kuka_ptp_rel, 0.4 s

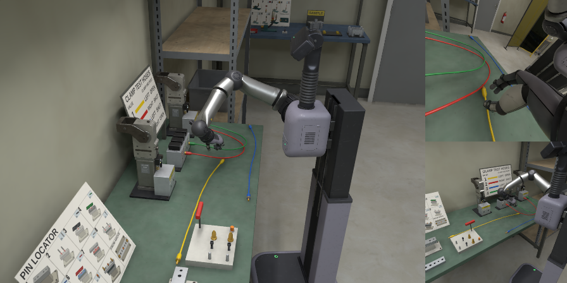R joints 116 17 49 91 126 102 44, 422 -124 956, 13 -37 -92, -94 -33 0, 24, tips 12 21 104, 20 57 105, 5 58 105, -8 34 55. Torso joints 769. Base. Camera 522 1526 1893, -5 -88 -48, -100 5 1

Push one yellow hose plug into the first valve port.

PTP_REL {A1 -1.38, A2 11.02, A3 -0.12, A4 1.55, A5 9.32, A6 -8.80, A7 8.70}
GRIP(23.7)
